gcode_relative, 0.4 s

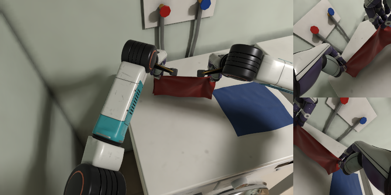R 638 -126 122, 14 -7 -99, 95 -28 15, 0, tips 17 45 118, 21 59 122, 4 57 121, -12 55 120, -27 57 107. L 710 39 122, 13 -7 -99, -82 55 -15, 0, tips 15 -39 122, 21 -52 120, 4 -50 123, -12 -48 120, -28 -50 106. Camera 209 194 608, 64 -13 -76, -26 -97 -5

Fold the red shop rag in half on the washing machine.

T1 G91 G1 X-21.5 Y10.5 Z-15.3 A-0.7 B-2.1 C0.1 S0.0
T2 G91 G1 X-22.2 Y10.7 Z-15.3 A-0.9 B-2.3 C0.0 S0.4
